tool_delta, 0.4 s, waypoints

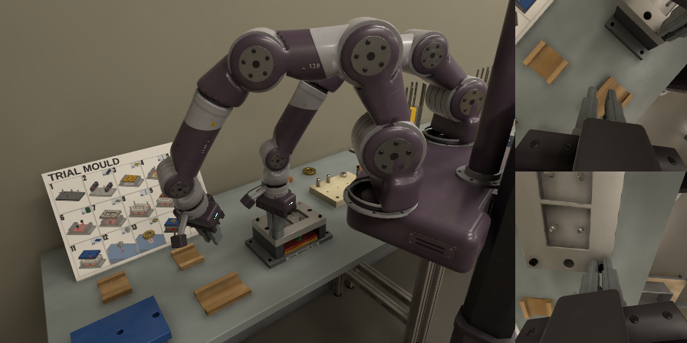R 24 546 741, 0 100 0, 75 0 -66, 9. L -131 495 664, 18 91 37, 90 0 -44, 14. Base. Camera 644, -2 44 90, 100 5 0

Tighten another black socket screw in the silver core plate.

R500501500499499546506 L500500500 B500500500
